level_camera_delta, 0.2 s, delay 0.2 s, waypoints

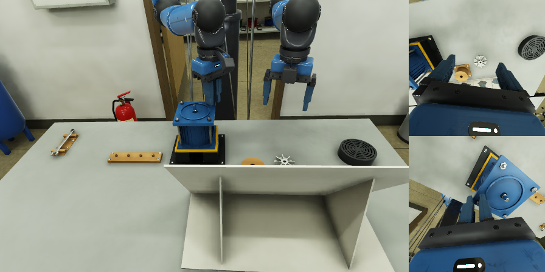R 2 354 611, 0 100 0, -80 0 -60, 15. L 202 356 573, 0 100 0, 92 0 -38, 94. Camera 525, -4 63 78, 100 6 0

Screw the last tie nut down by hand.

R502500502500468500500 L500500501500500500500
